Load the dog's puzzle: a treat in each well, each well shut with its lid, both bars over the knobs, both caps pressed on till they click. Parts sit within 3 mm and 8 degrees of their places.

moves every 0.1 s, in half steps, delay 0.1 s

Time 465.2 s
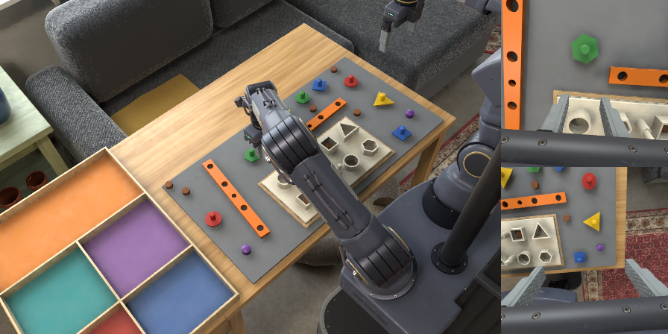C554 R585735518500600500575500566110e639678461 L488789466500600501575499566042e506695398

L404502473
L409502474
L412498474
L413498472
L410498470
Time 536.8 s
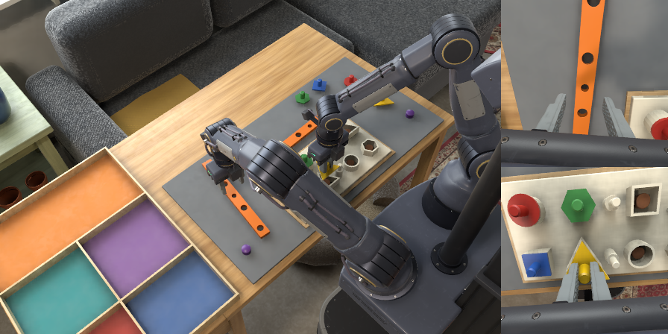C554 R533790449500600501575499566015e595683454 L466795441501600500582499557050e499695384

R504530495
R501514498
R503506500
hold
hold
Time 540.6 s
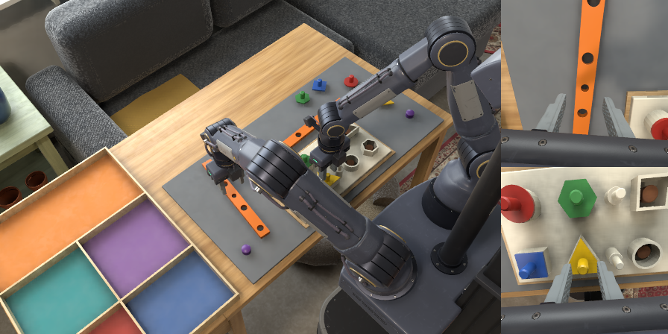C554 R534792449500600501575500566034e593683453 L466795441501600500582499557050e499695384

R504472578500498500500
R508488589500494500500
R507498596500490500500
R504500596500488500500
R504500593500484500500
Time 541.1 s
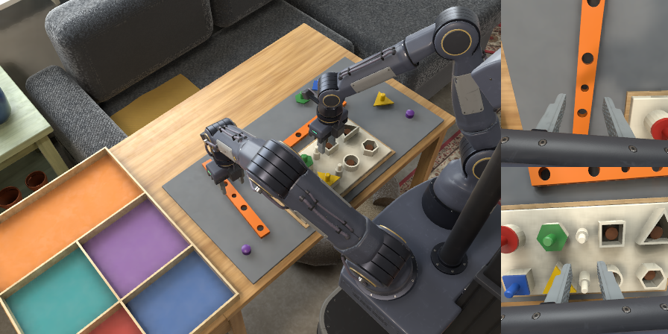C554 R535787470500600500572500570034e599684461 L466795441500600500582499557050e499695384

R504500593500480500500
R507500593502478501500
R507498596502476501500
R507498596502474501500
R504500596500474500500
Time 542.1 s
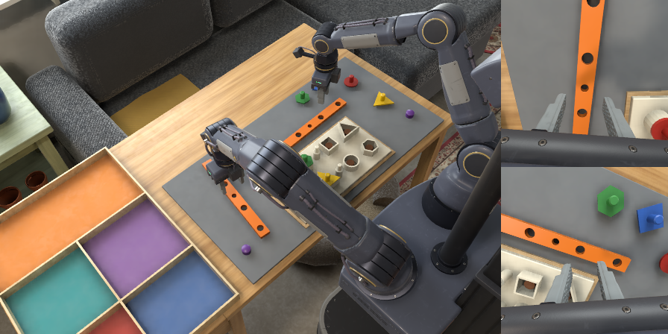C554 R536787519500600500537500593034e599696483 L466795441500600500582500557050e499695384

R504500590500480500500
R505500592500484500500
R507504596502488501500
R508524586502492501500
R506546569503494500500
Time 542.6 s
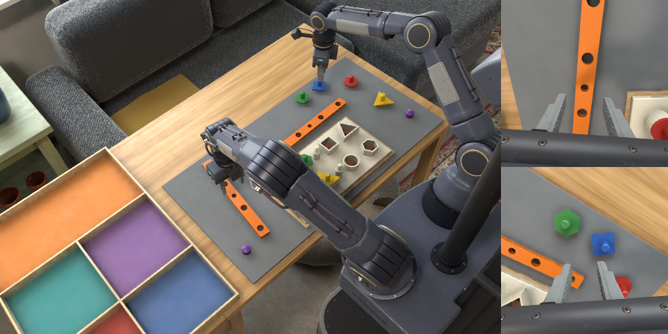C554 R537788544499600499523501597034e596709493 L466795441500600500582500557050e499695384

R503564537
R502568513
R502560501
R500546500500500500500
R498530499
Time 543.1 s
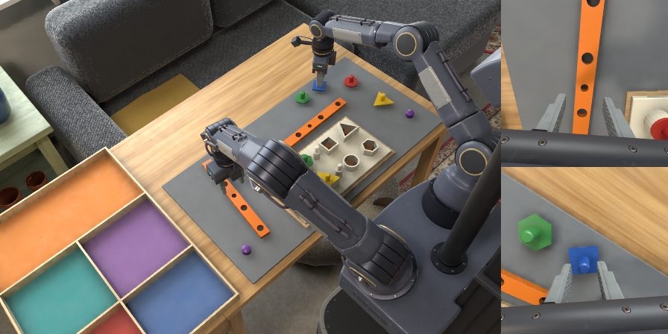C554 R537804551500600500521500598034e592721499 L466795441500600500582500557050e499695384

R498516499
R501506498
hold
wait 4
R500498497
hold
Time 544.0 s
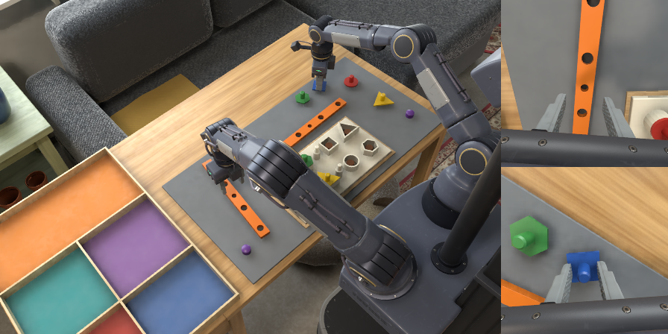C554 R537808551500600500521500598034e591723500 L466795441500600500582500557050e499695384

hold
hold
R501498498500500500478
hold
hold
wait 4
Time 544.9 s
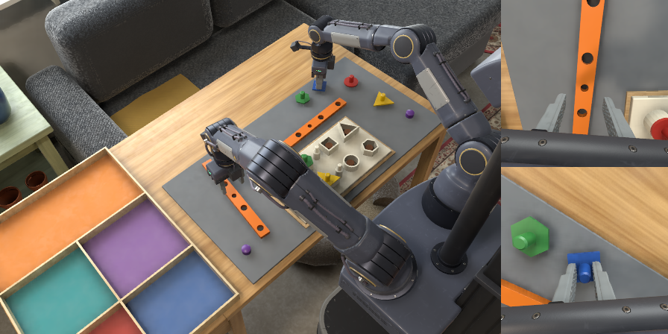C554 R537807551500600500521500598015e591723500 L466795441500600500582500557050e499695384

R503498497500500500495
R503498497500500500495
hold
hold
R502490501
R502480501
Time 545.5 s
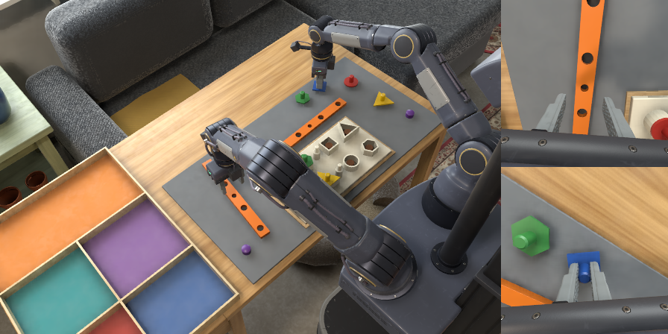C554 R537807551500600500521500598015e591723500 L466795441500600500582500557050e499695384

R501466498
R501452498
R501434496
R502424489500504500500
R502430467500508500500
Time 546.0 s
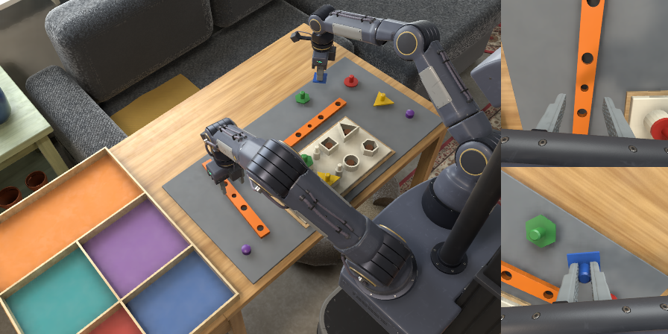C554 R537793550500600500522500598015e593717497 L466795441500600500582500557050e499695384

R504450443500514500500
R504472422500520500500
R504488413500526500500
R502498406500530500500
R502498409500532500500
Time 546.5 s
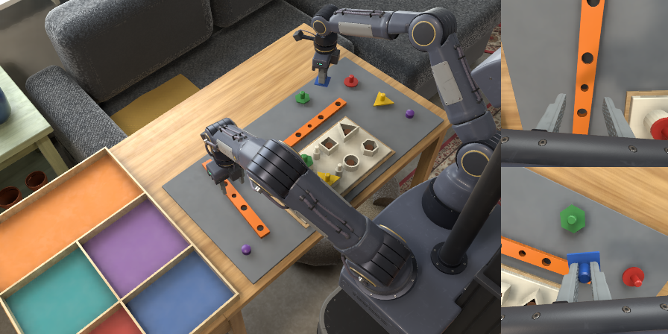C554 R537787534500600501537500593015e597704490 L466795441500600500582500557050e499695384

R504498410497532500500
R505496412497534500500
R504496413500534500500
R502496412500532500500
R502500409500528500500
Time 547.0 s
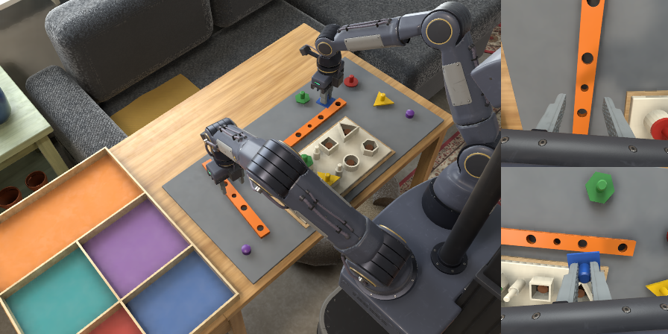C554 R538787511500600501563500578015e600693479 L466795441500600500582500557050e499695384

R502500412500524500500
R502500412500520500500
R504500410499514502500
R504514422497508500500
R505530436
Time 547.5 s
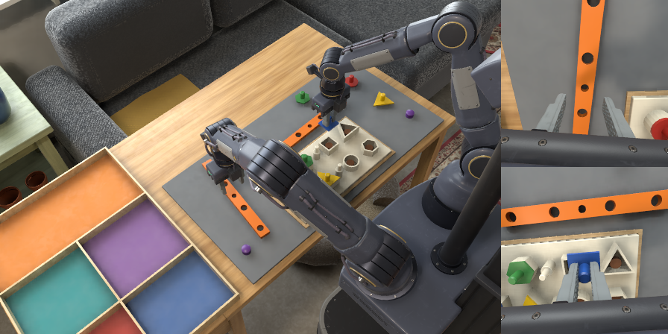C554 R538787488499600501576500565015e602686469 L466795441501600500582500557050e499695384

R504540461500500500500
R502538483
R501528496
R500516500
hold
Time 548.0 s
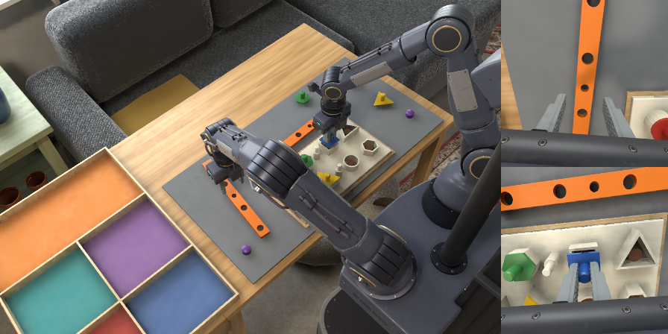C554 R538796482500600500576500565015e598687467 L466795441500600500582500557050e499695384

hold
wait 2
R502500501
R502502501500498500500
R500502503
R500502500
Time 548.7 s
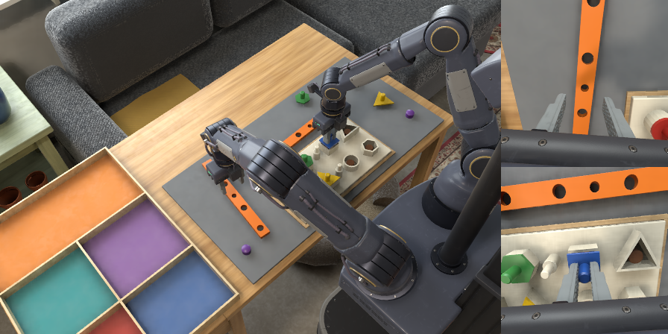C554 R538797482500600500575500566015e597687468 L466795441500600500582500557050e499695384

R500504500
R501506498
R502506501
R503504500
R503504500
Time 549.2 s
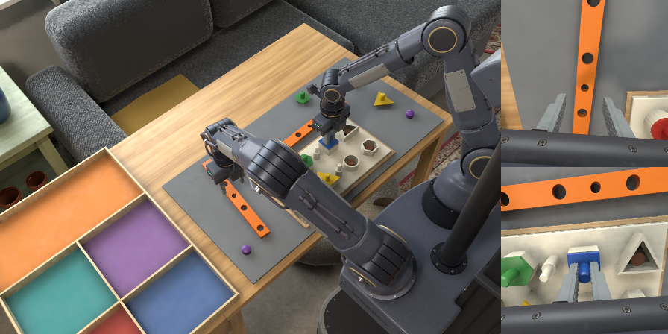C554 R538798482500600500575500566015e596688468 L466795441500600500582500557050e499695384

R501506498
R501506498
R503504500
R503502500
hold
hold
R503498500
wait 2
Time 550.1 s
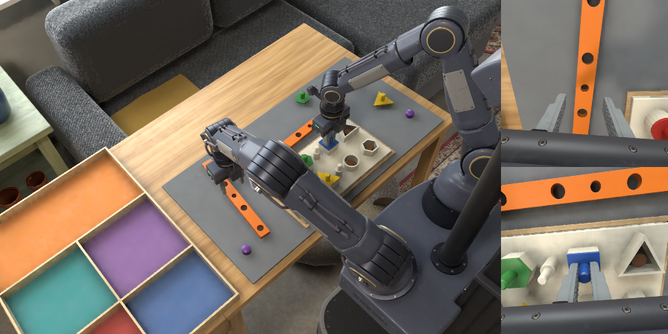C554 R538799482500600500576500566015e595688468 L466795441500600500582500557050e499695384

hold
R501500498500500500515
hold
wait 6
R500490500500500500504
R500482500
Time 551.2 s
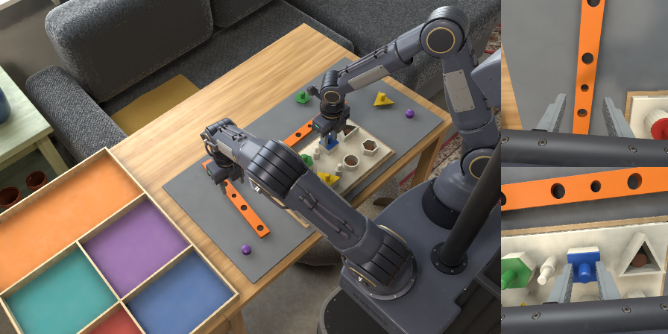C554 R538800482500600500575500566030e595688468 L466795441500600500582500557050e499695384

R500466503
R505454510
R514450530
R522458554
R529474573
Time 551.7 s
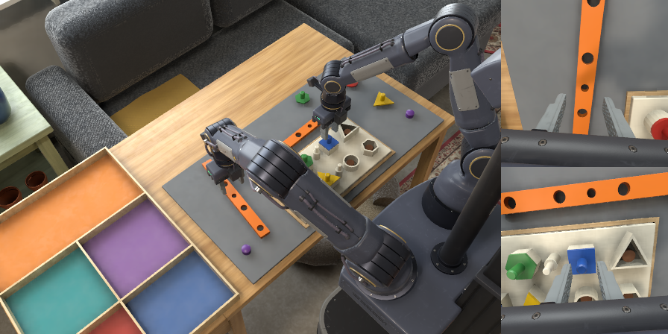C554 R539791485500600500575500566034e600686468 L466795441500600500582499557050e499695384

R534488585
R535498591
R534500595
R532500591
R532500588
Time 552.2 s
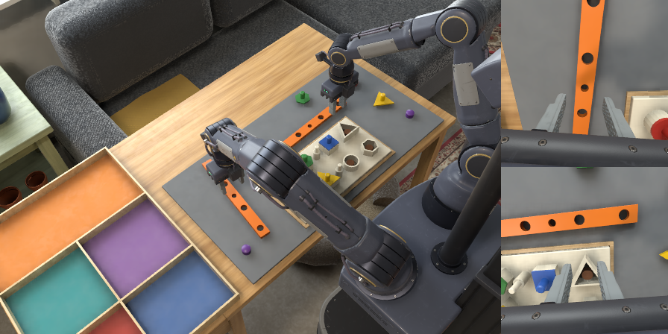C554 R547788507500600500575500566034e606688475 L466795441500600500582500557050e499695384

R535498588
R536496590
R537496588
R539498589
R539500589
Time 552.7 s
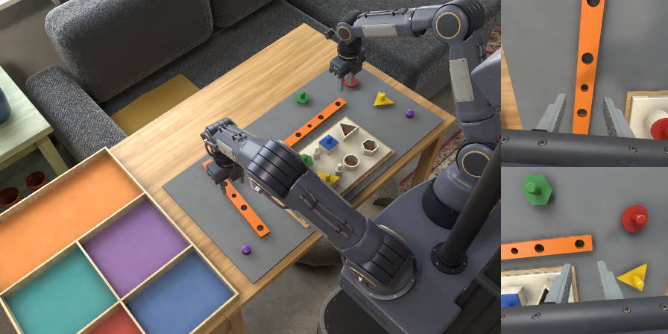C554 R555787530500600500575500566034e608693483 L466795441500600500582500557050e499695384

R537506588
R531526583
R526548570
R516564540
R508568512
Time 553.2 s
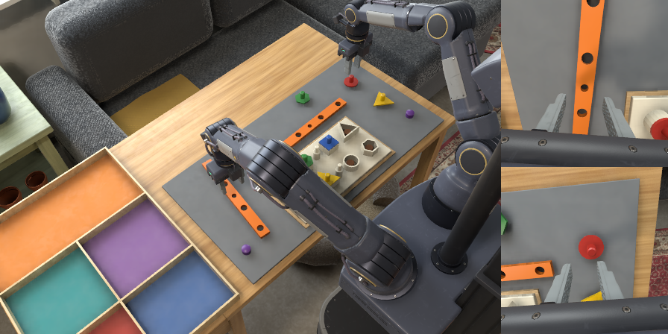C554 R564793552500600500575500566034e607704494 L466795442500600500582500557050e499695384

R503560500
R501546498
R500530500
R501518498
R501506498
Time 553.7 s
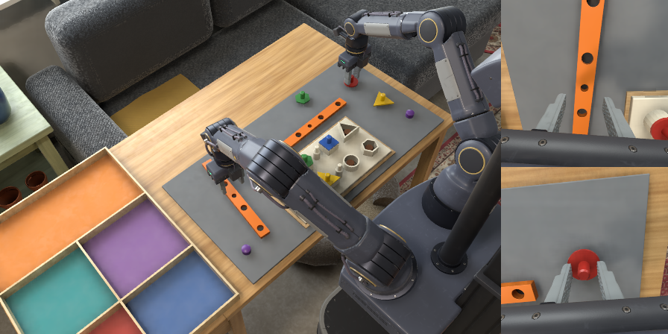C554 R565807554500600500575500566034e605710498 L466795441500600500582500557050e499695384

hold
hold
hold
R501498498500500500478
hold
hold
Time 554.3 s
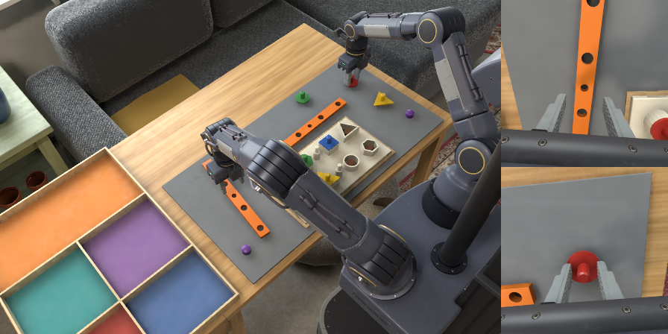C554 R565808554500600500576500566033e605710499 L466795441500600500582500557050e499695384

hold
hold
R501498498500500500495
R501498498500500500495
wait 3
R498490499
R498478499
R500460497
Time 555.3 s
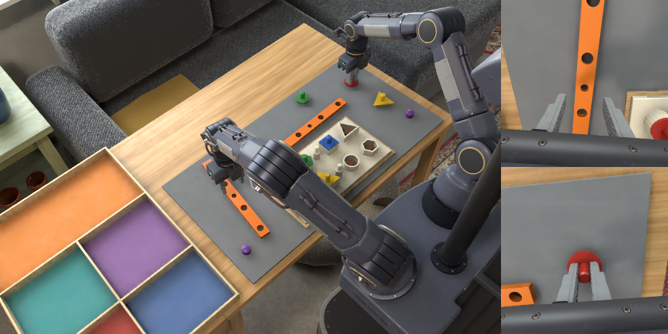C554 R565807554500600500576500566015e605710498 L466795442500600500582500557050e499695384

R500446497
R498430496
R496424489
R493434459
R491452428
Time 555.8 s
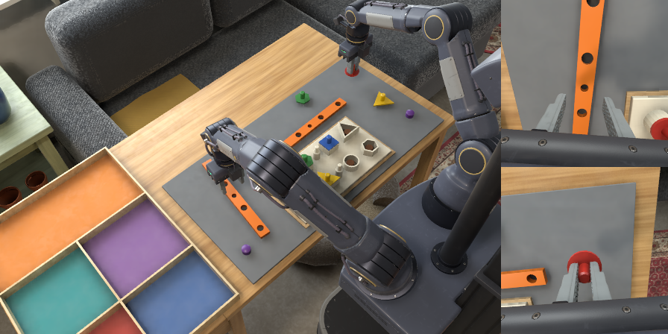C554 R564793553500600500575500566015e607704494 L466795442500600500582500557050e499695384

R487474404
R487490399
R490500396
R491498400
R493498398
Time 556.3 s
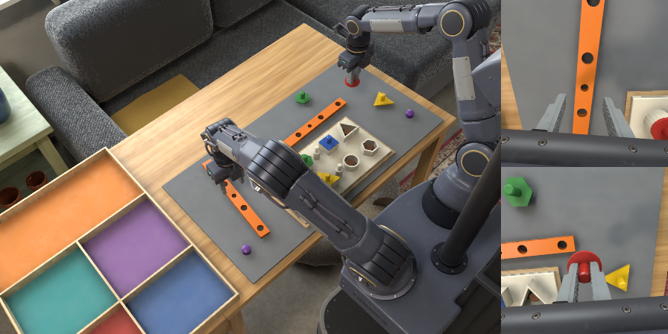C554 R561787531500600500575500566015e611691482 L466795441500600500582500557050e499695384

R493498396
R493498396
R490498399500498500500
R489498403
R488500407
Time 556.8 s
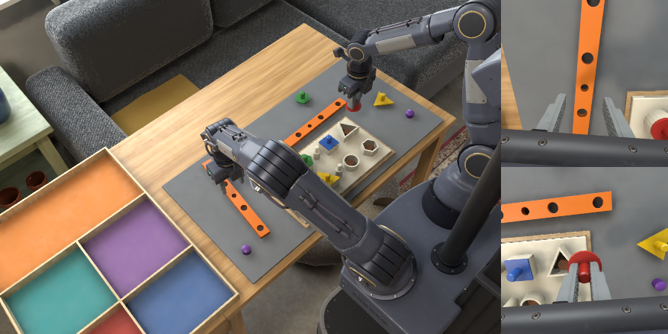C554 R558787504500600501575500566015e615684472 L466795441500600500582500557050e499695384

R489500403
R490498399
R491496397
R491500400
R492514411
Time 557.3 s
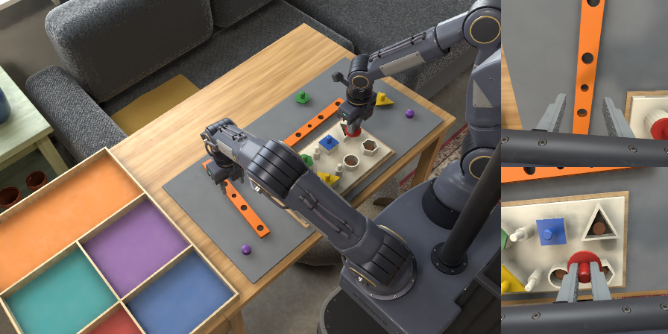C554 R555787479500600501575500566015e616680464 L466795441500600500582500557050e499695384

R492528430
R496538459
R500540482
R502530494
R501518498
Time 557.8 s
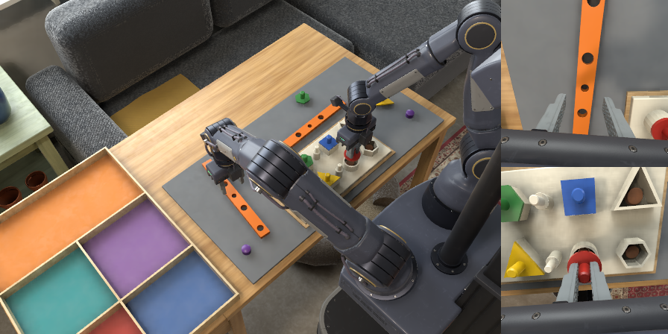C554 R554794464500600500575500566015e609680460 L466795441500600500582500557050e499695384

hold
hold
hold
R503500500
hold
R502502501
